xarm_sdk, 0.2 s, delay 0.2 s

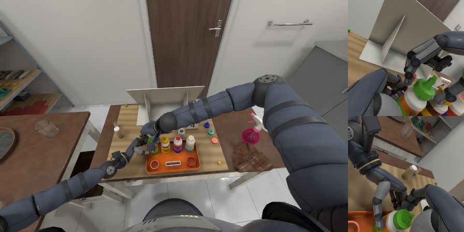R 442 76 141, 0 -1 -100, 52 85 -1, 47, tips 15 16 125, 24 78 125, 6 78 125, -10 40 66, -21 40 59. L 443 81 87, 11 -93 -35, -99 -12 0, 38, tips 15 -17 124, 21 -71 126, 4 -71 125, -12 -69 122, -28 -88 110. Base. Camera 127 -7 700, 63 -6 -77, -9 -100 0
right.set_servo_cartesian([442.0, 76.4, 140.9, -179.4, 0.7, 148.7])
right.set_gripper_position(416)
right.move_thumb(15.2, 15.8, 124.6)
right.move_index(23.8, 78.0, 125.5)
right.move_middle(6.4, 77.6, 125.2)
right.move_ring(-10.2, 40.0, 66.3)
right.move_little(-21.2, 39.5, 59.5)
left.set_servo_cartesian([443.1, 81.5, 87.4, 179.8, -69.2, -83.1])
left.set_gripper_position(340)
left.move_thumb(15.0, -17.4, 124.2)
left.move_index(21.1, -70.9, 125.8)
left.move_middle(3.7, -70.7, 125.4)
left.move_ring(-12.1, -69.0, 121.7)
left.move_little(-27.6, -87.8, 109.7)
base.move(0.0, 0.0, 0.0)

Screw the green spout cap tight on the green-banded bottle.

right.set_servo_cartesian([441.7, 78.0, 142.1, -179.8, -0.1, 167.6])
right.move_thumb(15.3, 15.9, 124.7)
right.move_ring(-10.3, 39.9, 66.2)
right.move_little(-20.9, 39.5, 59.5)
left.set_servo_cartesian([442.7, 81.7, 87.3, 179.3, -69.3, -82.6])
left.set_gripper_position(208)
left.move_thumb(16.8, -46.4, 116.4)
left.move_index(20.8, -54.1, 120.5)
left.move_middle(4.5, -60.1, 122.3)
left.move_ring(-11.4, -65.7, 121.3)
left.move_little(-27.7, -88.9, 109.6)
base.move(-0.2, 0.0, 0.0)
